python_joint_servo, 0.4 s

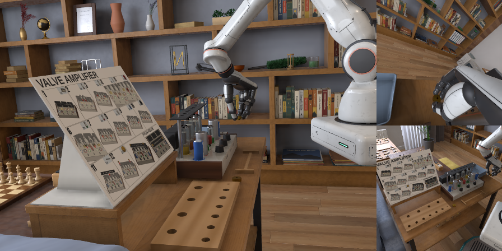R joints 43 27 107 -62 75 107, 338 -445 906, 0 1 -100, -84 -55 0, 16, tips 21 47 176, 34 85 178, 9 84 177, -15 61 79, -31 60 72. Torso joints 533. Base. Camera 699 1028 1178, -10 -98 -20, -99 12 -6
arm.servo_j([0.755, 0.464, 1.866, -1.075, 1.307, 1.862])
arm.gripper.move(0.016)
arm.move_thumb(0.021, 0.047, 0.176)
arm.move_index(0.034, 0.085, 0.178)
arm.move_middle(0.009, 0.084, 0.177)
arm.move_ring(-0.015, 0.061, 0.079)
arm.move_little(-0.031, 0.060, 0.072)
torso.move(0.533)
base.move(0.000, 0.000, 0.000)

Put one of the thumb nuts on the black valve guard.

arm.servo_j([0.744, 0.345, 1.973, -1.123, 1.135, 1.735])
arm.gripper.move(0.001)
arm.move_thumb(0.024, 0.074, 0.167)
arm.move_index(0.031, 0.069, 0.173)
arm.move_middle(0.008, 0.071, 0.172)
arm.move_little(-0.030, 0.060, 0.072)
